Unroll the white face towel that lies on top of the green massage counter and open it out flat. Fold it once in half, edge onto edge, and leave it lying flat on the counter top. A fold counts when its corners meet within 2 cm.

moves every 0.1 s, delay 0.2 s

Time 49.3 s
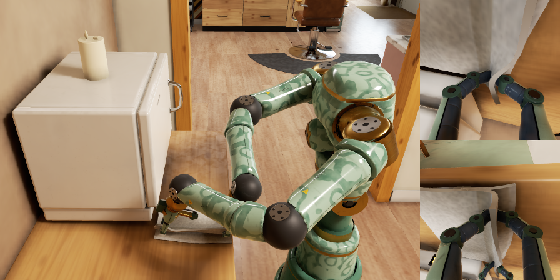C532 R507674426474594521495520402000t500497595i500506595e523615478 L467674428463590521492520402000t500505594i500498594e534626381

R501499501
Rt500516489i500476484 Lt500485491i500521485
Rt500509494i500484491 Lt500492496i500512492
Rt500492500i500502499 Lt500507501i500494501
Rt500481501i500515501 Lt500518502i500480503
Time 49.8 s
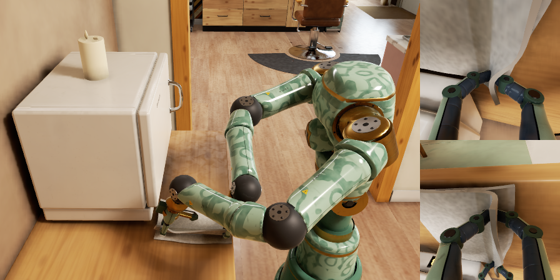C532 R507674426474594521495520402000t500497595i500506595e523616477 L467675428463591521492519402000t500505594i500498594e533626382

Rt500479501i500518501 L501499500499499500500t500519501i500478502
R501499500499499500500i500517502
R501499500498499500500t500493500i500509501 Lt500506500i500491500
R501499500498500500500t500499500i500503500 L501499500499500500500t500501500
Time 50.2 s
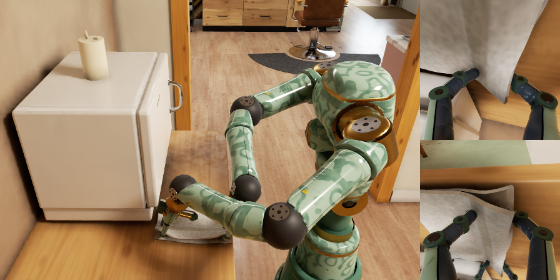C532 R507674426474594520495520402028t500479596i500518596e523616477 L467675428463591520493518402029t500521596i500482597e533626382

R501498500498500500500 L501498500497499500500
R501493499495499500500 L501493499494498500500t500499500
R501487498491498500500 L502487498492496500500e494489503
R501478497489497500500 L502478497490495500500
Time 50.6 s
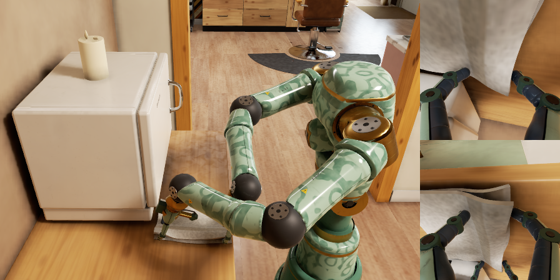C532 R507674425474595517496516401037t500476596i500524596e522616478 L467674427463592516494515401037t500524596i500476597e533625382

R502470498489497501500 L503470496489496500500
R508465504492498501500 L508465496493498500500
R514462512497499500500 L515462495
R522458522e494474522 L525458495
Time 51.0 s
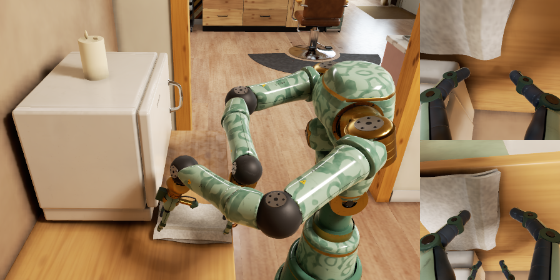C532 R508664424474596501500501400037t500476596i500524596e520612484 L468664425463593501500501400037t500524596i500476597e531619383

R527457529 L531457496
R520472521 L522472499499500500500
L508490501
R501499501
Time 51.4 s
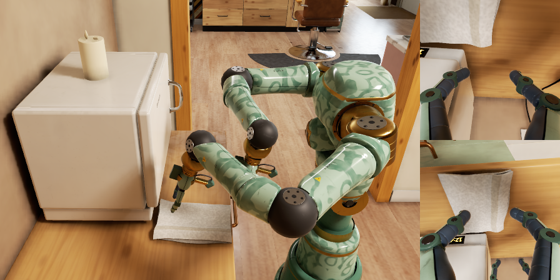C532 R517646433474596500501500400037t500476596i500524596e517601494 L478647423462593500500500400037t500524596i500476597e535612376

hold
R501499501
hold
hold
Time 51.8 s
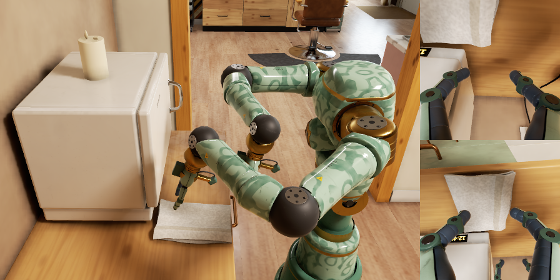C532 R517646433474597500500500400037t500476596i500524596e517600495 L479646423463593500500500400037t500524596i500476597e535611375

hold
hold
hold
hold
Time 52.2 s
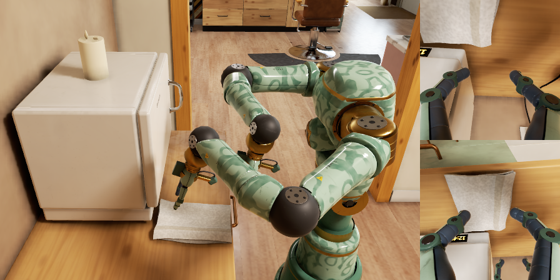C532 R517646433474597500500500400037t500476596i500524596e517600495 L479646423463593500500500400037t500524596i500476597e535611375

hold
hold
hold
hold
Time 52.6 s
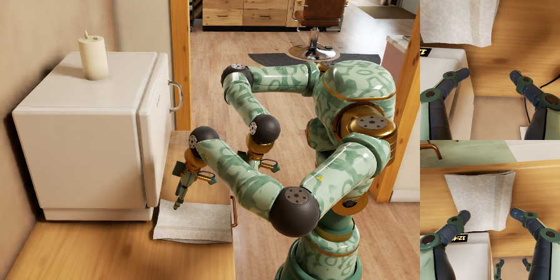C532 R517646433474597500500500400037t500476596i500524596e517600495 L479646423463593500500500400037t500524596i500476597e535611375

done
